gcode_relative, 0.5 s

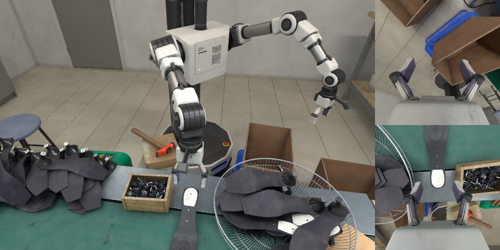R 696 -540 139, 12 -12 -98, -72 -70 0, 68. L 680 247 28, 0 0 -100, 0 -100 0, 96. Camera 1089 -813 716, -66 45 -60, 58 81 -2

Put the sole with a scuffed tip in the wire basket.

T1 G91 G1 X4.0 Y-2.9 Z-33.2 A0.0 B0.0 C0.0 S71.3
T2 G91 G1 X0.0 Y0.1 Z0.0
